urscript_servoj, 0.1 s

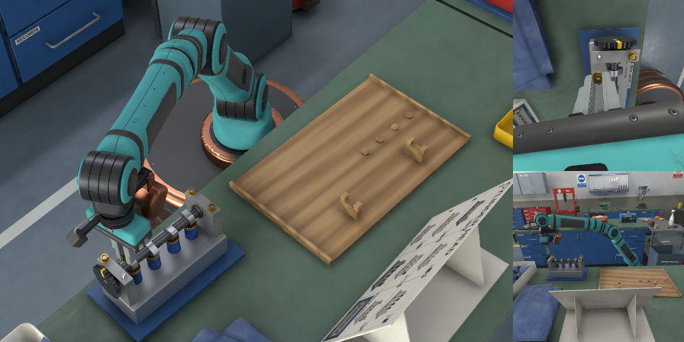R joints 77 30 47 0 103 -158, 253 -847 217, 0 0 -100, -99 15 0, 12. Camera 888 -1549 1533, -29 57 -77, 90 43 -2
servoj([1.3481, 0.5309, 0.8149, -0.0015, 1.7939, -2.7642])
rq_move(226)

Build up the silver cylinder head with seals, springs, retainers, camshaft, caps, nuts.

servoj([1.3585, 0.5321, 0.8538, 0.0002, 1.7491, -2.7259])
rq_move(255)
